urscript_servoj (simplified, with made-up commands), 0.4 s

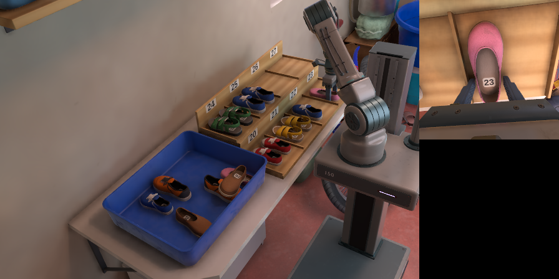R joints 118 45 -36 108 38 39 -85, -342 -279 33, -1 2 -100, -100 2 1, 58. Torso joints 609. Base. Camera 1201 318 1076, -59 -53 -61, -59 80 -12
servoj([2.0536, 0.7845, -0.6201, 1.8915, 0.6650, 0.6828, -1.4803])
rq_move(120)
set_torso([0.609])
set_base([0.000, 0.000, 0.0000])

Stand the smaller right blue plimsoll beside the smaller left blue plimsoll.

servoj([2.0180, 0.7232, -0.6693, 1.8899, 0.6122, 0.7453, -1.4416])
set_base([0.000, 0.000, 0.0001])
